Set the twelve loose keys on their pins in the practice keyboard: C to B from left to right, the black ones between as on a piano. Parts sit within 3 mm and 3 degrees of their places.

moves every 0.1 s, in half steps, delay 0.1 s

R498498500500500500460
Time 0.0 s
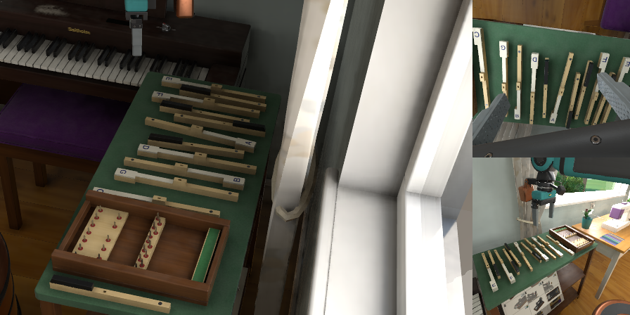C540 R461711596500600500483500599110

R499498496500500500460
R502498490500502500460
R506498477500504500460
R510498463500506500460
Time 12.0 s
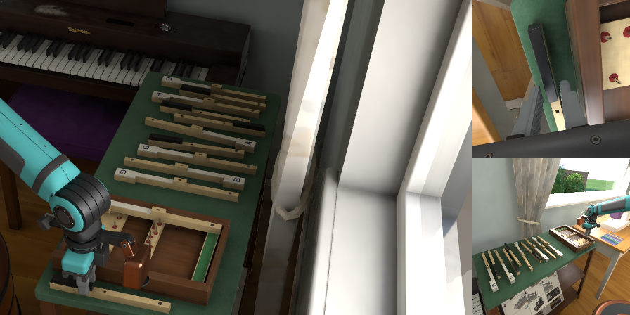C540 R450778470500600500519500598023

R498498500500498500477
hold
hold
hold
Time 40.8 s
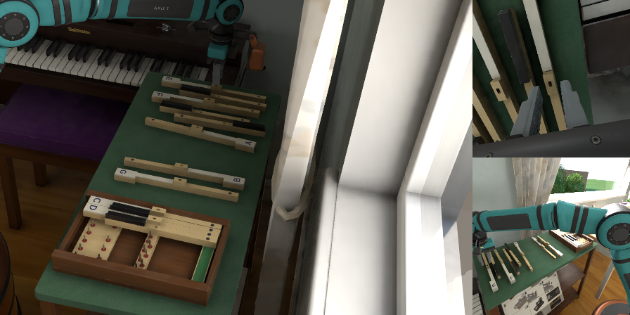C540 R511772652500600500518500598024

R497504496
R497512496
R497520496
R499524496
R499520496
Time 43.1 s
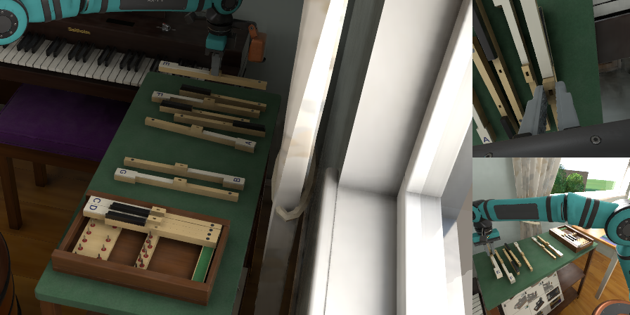C540 R510761644500600500518500598013

R473494379
R471496375
R471496375500502500500
R471496375
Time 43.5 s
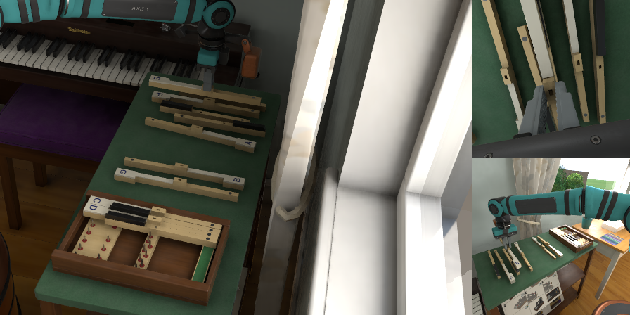C540 R504759620500600500518500598013

R472496375
R472498375
R472496375
R472496377
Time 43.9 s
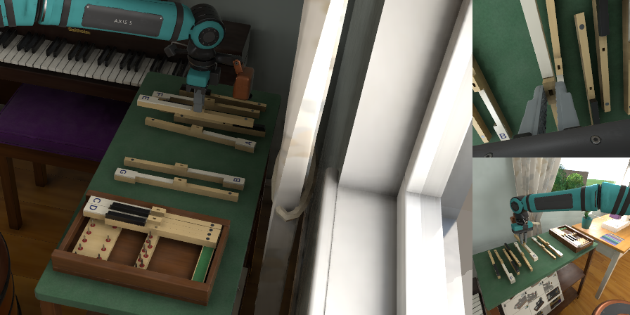C540 R499759596500600501519499598013

R472496377
R472496377
R472498377498502500500
R472498377
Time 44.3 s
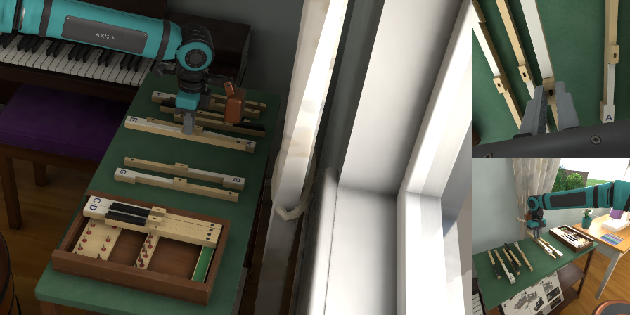C540 R494758573500600501519499598013

R471498377
R471496377
R471496377
R471498377
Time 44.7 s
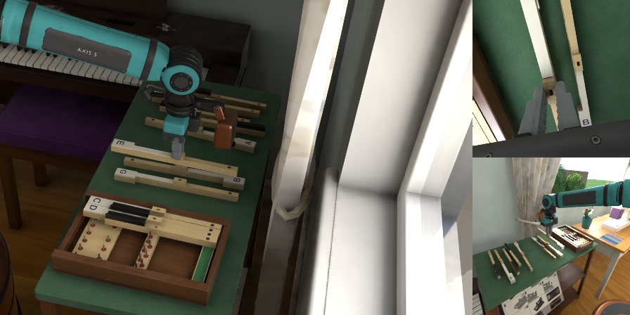C540 R489758550499600501520499598013

R473496377
R473496377498502498500
R473498377
R471498381
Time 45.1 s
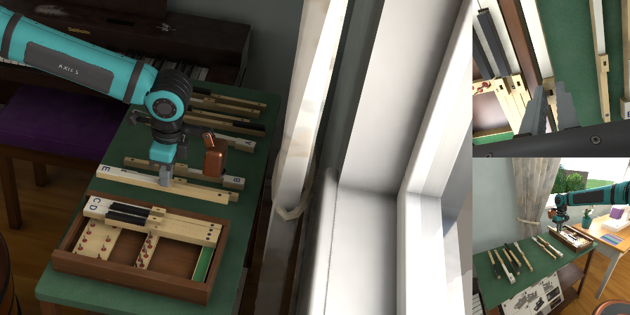C540 R484758526500600501521499598013

R475498393
R479498410
R484504436
R489508459
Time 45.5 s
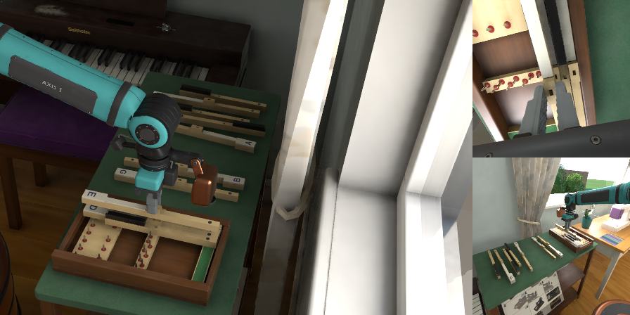C540 R479759507500600500521500598013

R494508481
R497502495500500500500
hold
hold
hold
